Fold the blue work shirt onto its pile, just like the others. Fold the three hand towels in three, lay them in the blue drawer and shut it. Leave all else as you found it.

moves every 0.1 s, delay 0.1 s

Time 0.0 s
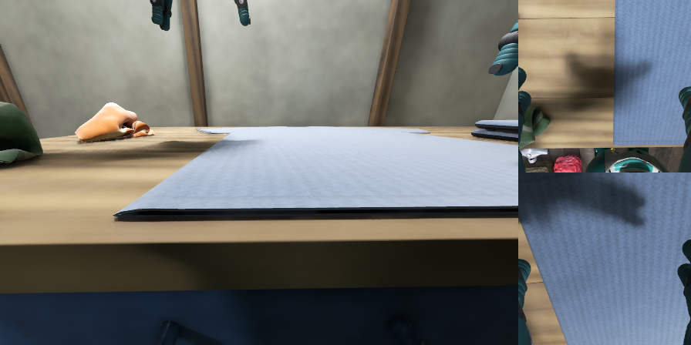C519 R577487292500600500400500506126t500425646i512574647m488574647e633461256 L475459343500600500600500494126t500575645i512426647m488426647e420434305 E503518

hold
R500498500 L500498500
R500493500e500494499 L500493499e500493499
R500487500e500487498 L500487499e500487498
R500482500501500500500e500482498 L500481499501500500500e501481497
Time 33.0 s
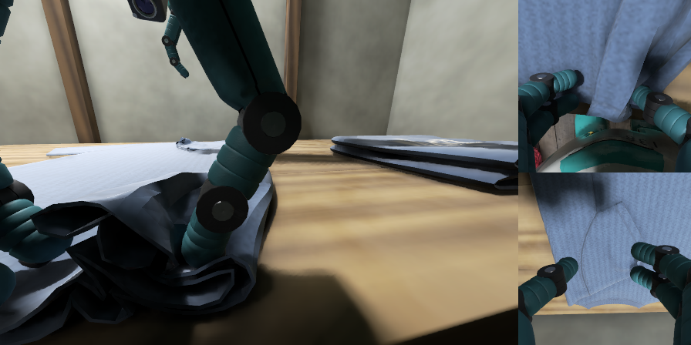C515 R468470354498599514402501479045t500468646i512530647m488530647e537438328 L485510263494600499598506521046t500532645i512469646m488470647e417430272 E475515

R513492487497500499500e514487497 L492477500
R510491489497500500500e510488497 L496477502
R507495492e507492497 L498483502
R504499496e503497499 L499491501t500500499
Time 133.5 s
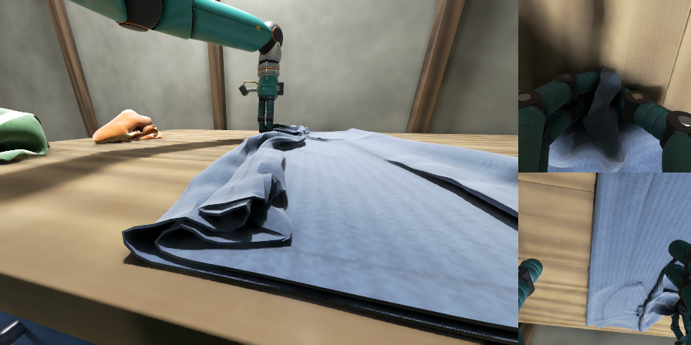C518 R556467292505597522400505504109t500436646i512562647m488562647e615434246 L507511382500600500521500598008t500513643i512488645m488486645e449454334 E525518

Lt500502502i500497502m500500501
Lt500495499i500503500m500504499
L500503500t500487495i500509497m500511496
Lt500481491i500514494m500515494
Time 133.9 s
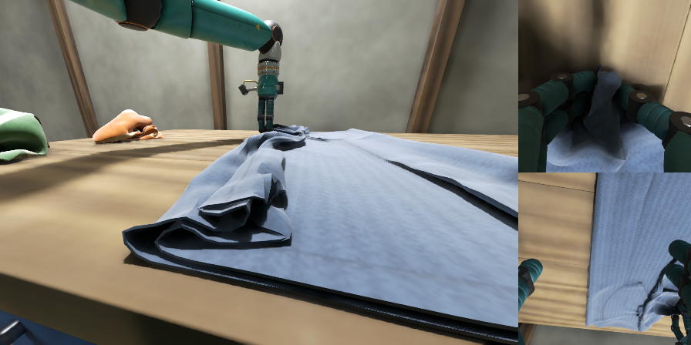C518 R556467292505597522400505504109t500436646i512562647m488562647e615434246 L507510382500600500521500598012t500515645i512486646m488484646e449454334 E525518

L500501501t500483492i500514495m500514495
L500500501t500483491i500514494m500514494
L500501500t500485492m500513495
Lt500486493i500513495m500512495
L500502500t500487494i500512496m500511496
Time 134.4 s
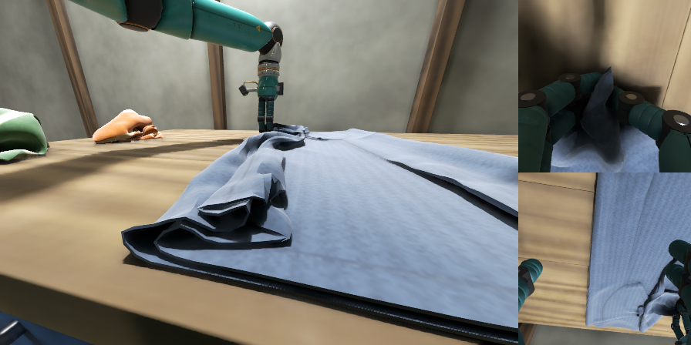C518 R556467292505597522400505504109t500436646i512562647m488562647e615434246 L507511382500600500521500598000t500506641i512492644m488492644e449454334 E525518

Lt500488494i500510496m500510496
Lt500489495m500509496
Lt500491496i500508497m500507497
Lt500489495i500510496m500509496
Lt500480488i500517492m500516492
L500502500t500477486i500519490m500519491
hold
Li500520490
Lm500519490
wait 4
L500494501501500500500
L501486501503500500500
L502478502504500499500
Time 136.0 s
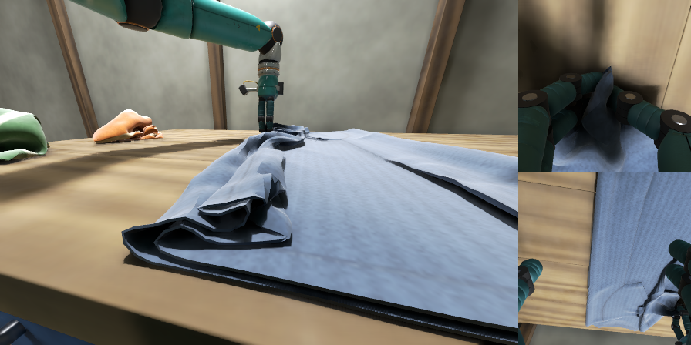C518 R556467292505597522400505504109t500436646i512562647m488562647e615434246 L506510382500600500521500598000t500506642i512493644m488493644e449454334 E525518

L502472502504501499500
L504470502506501499500
L506469502507501498500
L509469502508501498500
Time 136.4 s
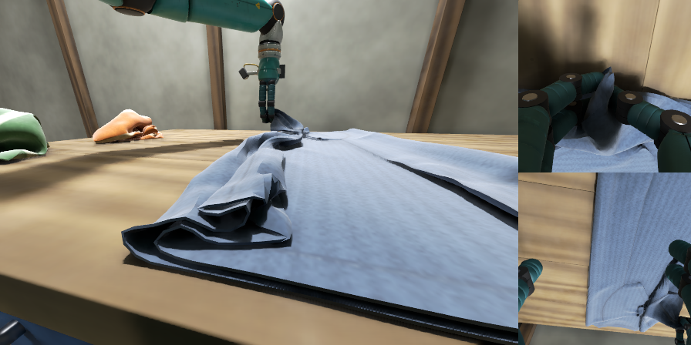C518 R556467292505597522400505504109t500436646i512562647m488562647e615434246 L508499383501600508522492597000t500506642i512493644m488493644e448448333 E525518

L512469501508502499500
L515474500508502499500
L516480499508502498500
L520485499507502499500
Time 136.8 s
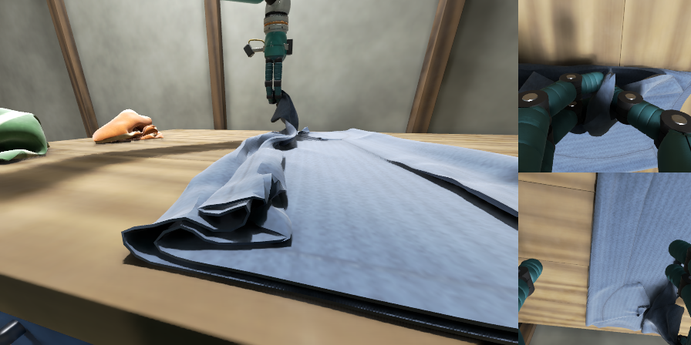C518 R556467292505597522400505504109t500436646i512562647m488562647e615434246 L512487384504598518524482595000t500506642i512493644m488493644e449442332 E525518

L524489498506502500500
R501500500 L529493497505502500500
L531495497505502499500
L531496497505503499500
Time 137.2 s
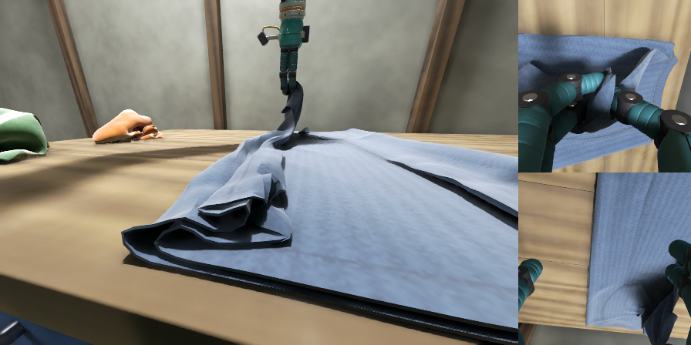C518 R556467292505597522400505504109t500436646i512562647m488562647e615434246 L523480383506596528527471592000t500506642i512493644m488493644e456440331 E525518

L530499496504503500500
L529505495503503500500
L527511495503503500500
L525516496502503501500
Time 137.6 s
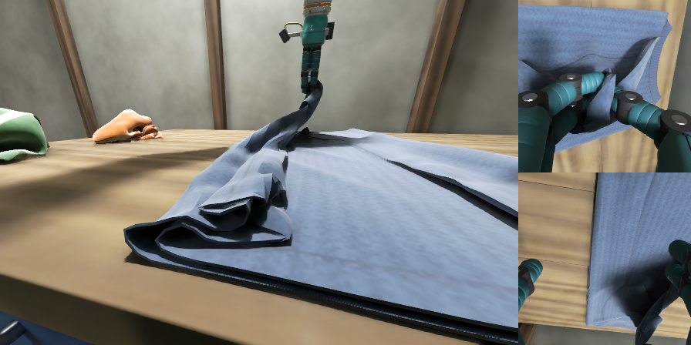C518 R556467292505597522400505504109t500436646i512562647m488562647e615434246 L537480382508594534531466589000t500506642i512493644m488493644e467440329 E525518

L525519496502504501500
L524521496502504501500
L521522496502503501500
L518522497501502500500
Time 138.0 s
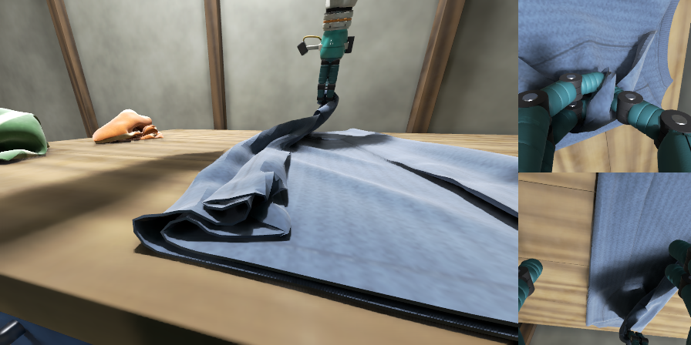C518 R556467292505597522400505504109t500436646i512562647m488562647e615434246 L546487380508593536535464586000t500506642i512493644m488493644e476444327 E525518

L517523497500502500500
L516525497
L514526497501501501500
L510521498
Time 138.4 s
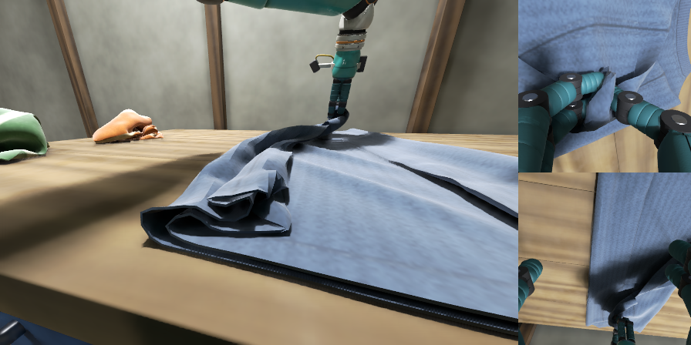C518 R556467292505597522400505504109t500436646i512562647m488562647e615434246 L555498378508593536539463585000t500506642i512493644m488493644e483450326 E525518

L506514499500501500500
L503507500
hold
L500500500
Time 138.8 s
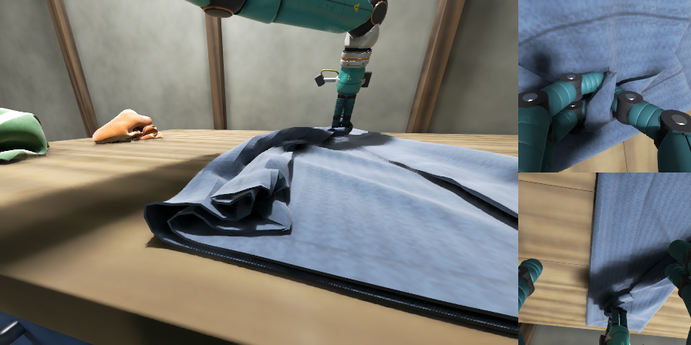C518 R556467292505597522400505504109t500436646i512562647m488562647e615434246 L558505378508593537540463584000t500506642i512493644m488493644e486453325 E525518

L500500500
hold
L500500500
L496500499498500500500
L492499499497499500500
L489499500495498500500
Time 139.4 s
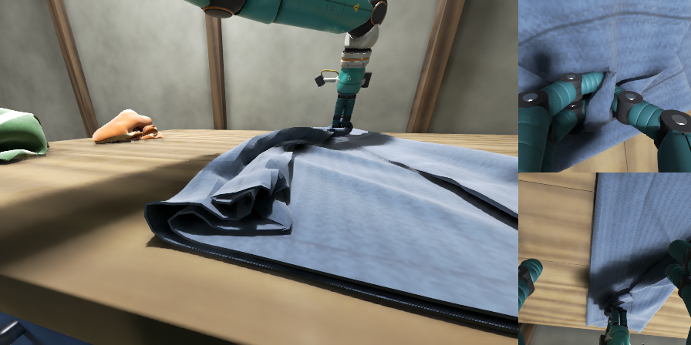C518 R556467292505597522400505504109t500436646i512562647m488562647e615434246 L558505378508593536540464584000t500506642i512493644m488493644e485453325 E525518

L486499500494498501500
L485500500494498501500
L485501500495498500500
L484501500495498501500
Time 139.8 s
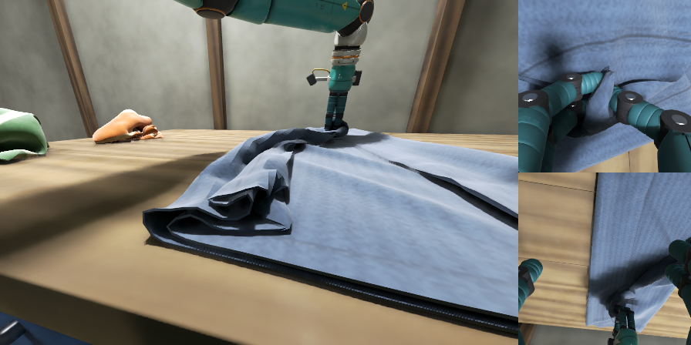C518 R556467292505597522400505504109t500436646i512562647m488562647e615434246 L552505377506596529538471588000t500506642i512493644m488493644e482453327 E525518

L484501500495498501500
L488501501
L492502500498499500500
L496501500
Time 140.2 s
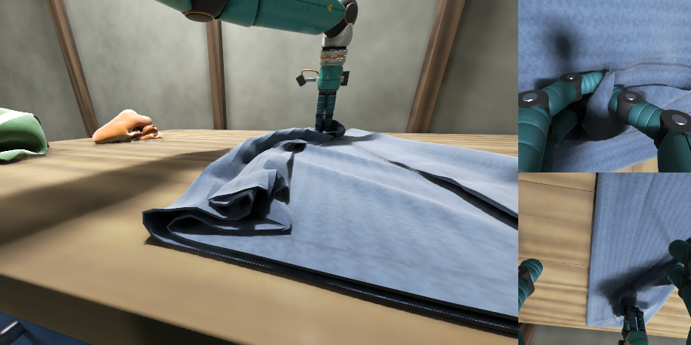C518 R556467292505597522400505504109t500436646i512562647m488562647e615434246 L546506377505597523536477591000t500506642i512493644m488493644e477453329 E525518

hold
hold
hold
L496492500
L491484501500499500500
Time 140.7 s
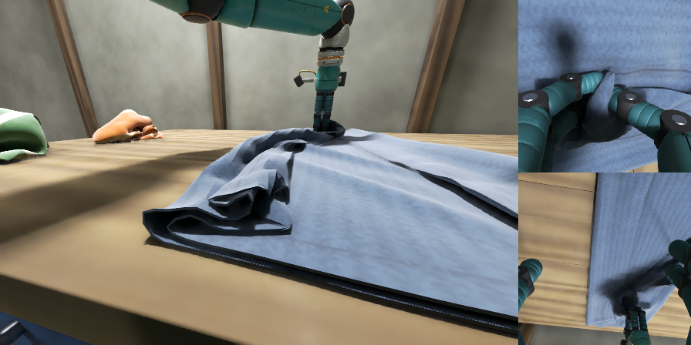C518 R556467292505597522400505504109t500436646i512562647m488562647e615434246 L545506377505597522535478591000t500506642i512493644m488493644e476453329 E525518

L485477502500498500500
L481474503499498500500
L479473504499498499500
L478475504500498499500e480484501
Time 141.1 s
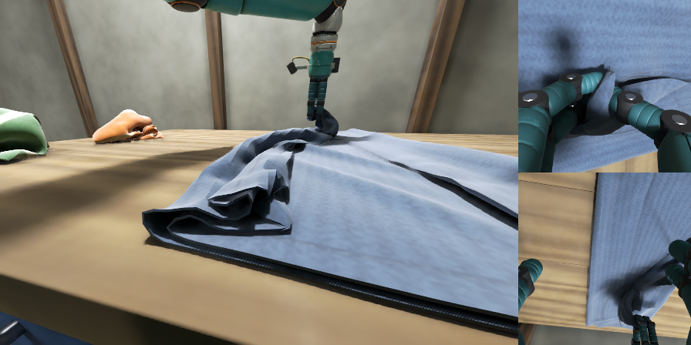C518 R556467292505597522400505504109t500436646i512562647m488562647e615434246 L539497378505598522533478592000t500506642i512493644m488493644e471448330 E525518

L477478504500498500500
L475479504500498500500
L473480504500498499500
L472483504500498499500
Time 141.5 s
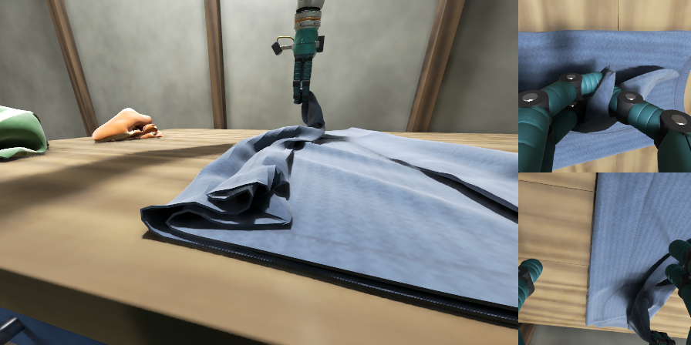C518 R556466292505597523400505504109t500436646i512562647m488562647e615433246 L528486380505597522530477593000t500506642i512493644m488493644e461442331 E525518

L470484505500498500500
L469484506500498500500
L468487506500498500500
L468492505500498500500
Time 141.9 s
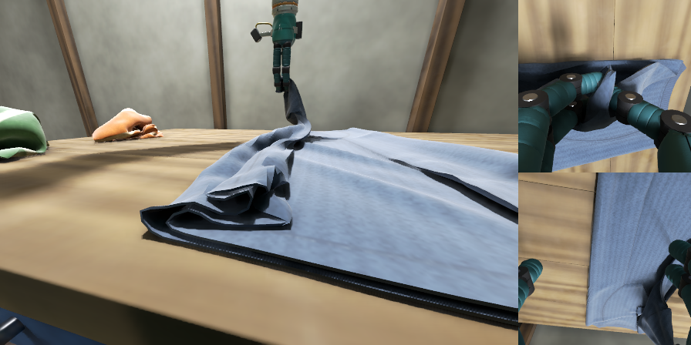C518 R556466292505597522400505504109t500436646i512562647m488562647e615433246 L515478382505597523527477594000t500506642i512493644m488493644e450439331 E525518

L468498506499498500500
L469503507497498500500
L470507507496499501500
L471511506496499501500
